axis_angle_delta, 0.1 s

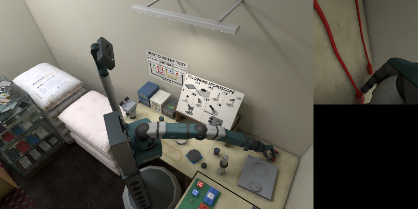R 836 -333 833, 25 -65 -72, 93 35 0, 13, tips 14 27 124, 15 66 125, 6 43 74. Base. Camera -25 -762 2156, 17 67 -72, 94 -33 -9

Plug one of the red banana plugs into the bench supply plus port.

position: 0.0 0.0 -0.3; rotation: 0.33 0.89 -0.30 0.2; gripper: 0.5; thumb: 0.1 0.5 0.0; index: 0.0 -0.6 0.0; middle: 0.0 0.0 0.0
base: 0.0 0.0 0.0
